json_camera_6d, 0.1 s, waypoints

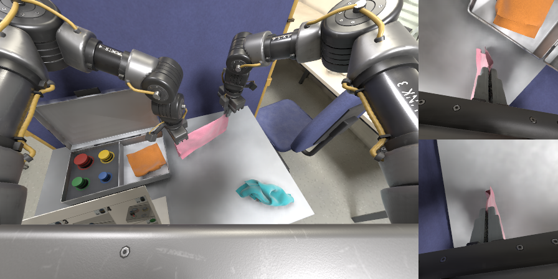R 79 -115 696, -6 48 87, 56 74 -37, 3. L -126 3 617, -7 47 88, -57 -74 36, 3. Base. Head 0 56. Camera 670, 0 -56 -83
{"right": {"position": [0.079, -0.115, 0.696], "rotation": [0.824, -0.470, 0.318, 0.564, 0.738, -0.371], "gripper": 0.003}, "left": {"position": [-0.126, 0.003, 0.617], "rotation": [-0.822, 0.472, -0.319, -0.566, -0.743, 0.358], "gripper": 0.003}, "base": [0.000, 0.000, 0.000], "head": [-0.002, 0.981]}

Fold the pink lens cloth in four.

{"right": {"position": [0.053, -0.143, 0.712], "rotation": [0.748, -0.550, 0.371, 0.657, 0.692, -0.299], "gripper": 0.000}, "left": {"position": [-0.134, -0.002, 0.620], "rotation": [-0.746, 0.551, -0.374, -0.659, -0.693, 0.294], "gripper": 0.000}, "base": [0.000, 0.000, 0.001], "head": [-0.006, 0.980]}
